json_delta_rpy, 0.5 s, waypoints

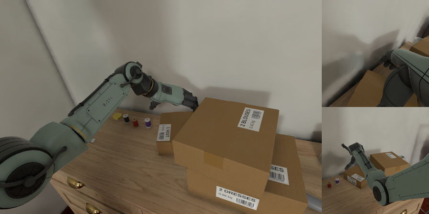R 543 -601 138, 42 -13 -90, -36 -93 -3, 115, tips 19 -31 137, 27 142 138, 5 143 138, -16 144 134. Camera -30 -404 523, 82 -21 -53, -33 -94 -14

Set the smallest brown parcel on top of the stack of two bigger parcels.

{"arm": {"position": {"x": -5.0, "y": -5.5, "z": -12.9}, "rotation": {"roll": 1.0, "pitch": -0.1, "yaw": -2.9}, "thumb": {"thumb_x": 0.0, "thumb_y": 0.2, "thumb_z": -0.1}, "index": {"index_x": 0.0, "index_y": 0.2, "index_z": -0.1}, "middle": {"middle_x": 0.0, "middle_y": 0.4, "middle_z": -0.2}, "ring": {"ring_x": 0.0, "ring_y": 0.2, "ring_z": -0.5}}}
